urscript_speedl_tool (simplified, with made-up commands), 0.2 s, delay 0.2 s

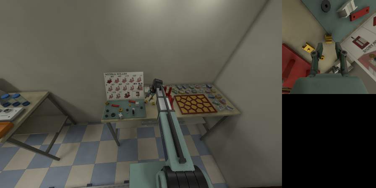R 74 727 689, -33 94 7, -79 -31 52, 39. Base. Camera 791, 0 69 72, 100 0 0

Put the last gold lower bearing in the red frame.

speedl(in_tool([0.000, -0.001, 0.002, 0.00, 0.00, 0.00]), a=5)
rq_move(152)
set_base([0.000, 0.000, 0.00])
